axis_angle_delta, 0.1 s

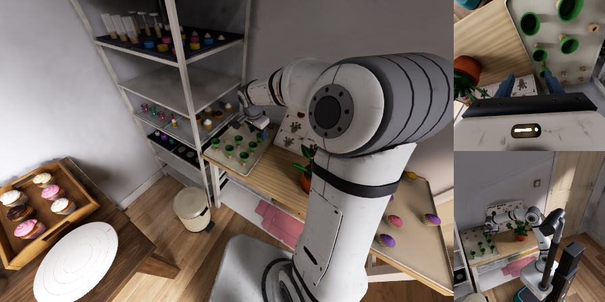R 539 226 188, 28 -19 -94, 50 87 -3, 64. Base. Camera -1 178 641, 64 23 -74, 34 -94 0

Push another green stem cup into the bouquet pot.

position: 1.8 5.5 -2.3; rotation: 0.82 -0.37 0.44 1.2
